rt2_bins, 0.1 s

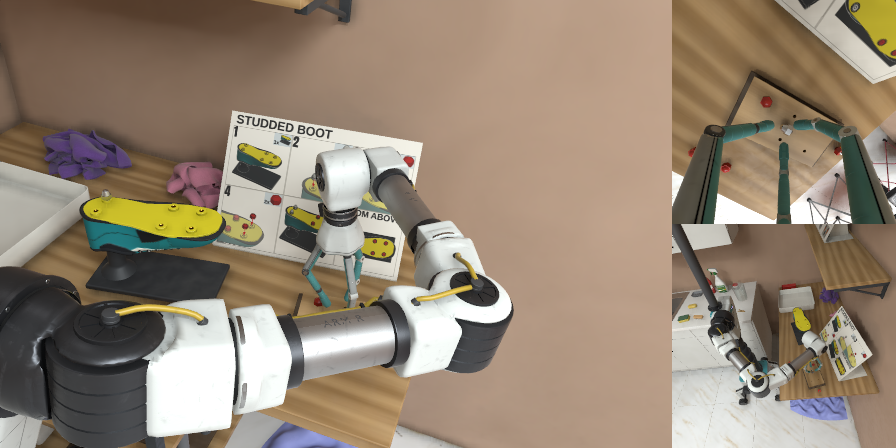R 552 -306 52, 1 -8 -100, 15 -98 9, 34, tips 0 -24 199, 20 12 200, -20 12 200. Camera -238 -471 840, 78 19 -60, 29 -95 8

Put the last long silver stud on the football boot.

0 128 128 125 128 128 128 205 128 128 128 128 128 128 128 128 128
